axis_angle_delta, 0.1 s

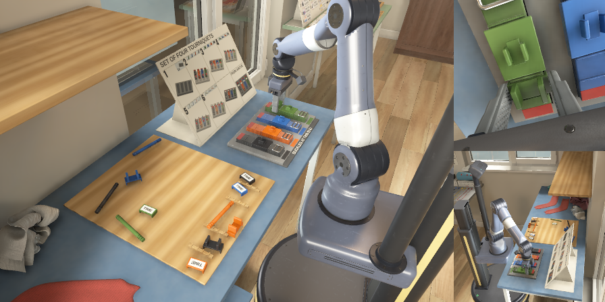R 360 -318 40, 1 0 -100, 16 99 0, 45. Base. Camera 138 769 698, 28 -73 -63, -93 -37 0

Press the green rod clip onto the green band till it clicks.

position: 0.0 0.0 -0.1; rotation: 0.44 0.90 -0.05 0.1; gripper: 3.6
base: 0.0 0.0 0.0
